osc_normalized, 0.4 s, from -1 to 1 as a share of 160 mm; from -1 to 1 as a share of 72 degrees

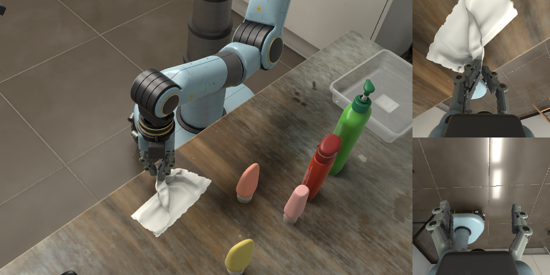R 628 -241 718, 0 0 -100, 0 -100 0, 104. L 527 373 784, 0 0 -100, 77 -64 0, 2. Camera 877 803 1576, -48 -42 -77, -72 69 7

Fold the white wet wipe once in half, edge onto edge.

[0.000, 0.000, 0.000, 0.000, 0.000, 0.000, -1.00, -0.091, 0.119, 0.115, 0.024, -0.048, -0.145, 0.93]
